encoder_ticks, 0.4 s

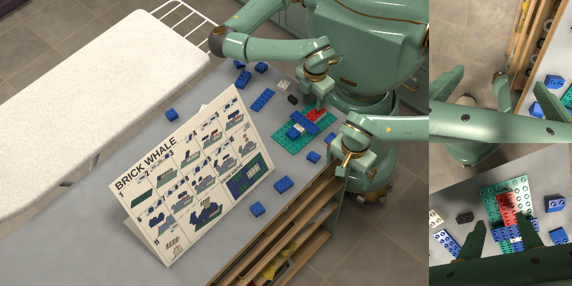R joints 100 18 -76 121 139 -129 -11, 384 -28 917, 0 0 -100, 33 94 0, 48. L joints 112 35 -92 94 133 -113 85, 554 166 914, -1 0 -100, -20 -98 0, 110. Torso joints 199. Base. Camera 1298 337 2179, -42 -36 -83, -54 84 -8
3191,2248,1186,3423,3633,577,1923,48,3327,2446,1004,3122,3566,763,3014,110,199,0,0,2048

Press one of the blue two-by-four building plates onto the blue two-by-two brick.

3271,2464,1185,3547,3706,632,2076,48,3327,2446,1004,3123,3565,763,3015,110,199,0,0,2048
